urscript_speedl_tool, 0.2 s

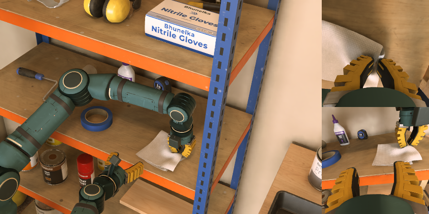R -62 1011 972, 45 15 88, 89 0 -45, 62. L 109 1021 1047, 7 99 12, 87 0 -49, 8. Camera 2006, 3 63 78, 100 -4 0

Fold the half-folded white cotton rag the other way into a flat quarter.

speedl(in_tool([0.000, 0.000, 0.000, 0.00, 0.00, 0.00]), a=5) # right
rq_move(79) # right
speedl(in_tool([-0.026, 0.010, 0.040, 0.00, 0.00, 0.00]), a=5) # left
rq_move(232) # left
